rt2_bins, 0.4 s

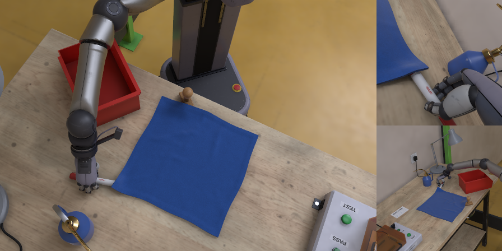R 512 -590 13, 0 0 -100, 94 -34 0, 13, tips 13 24 105, 18 50 106, 3 49 105, -11 46 103. Camera 824 -495 1054, -34 18 -92, 33 94 6

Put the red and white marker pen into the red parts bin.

0 124 117 135 128 128 128 255 128 130 127 128 126 127 128 128 128 128 128 128
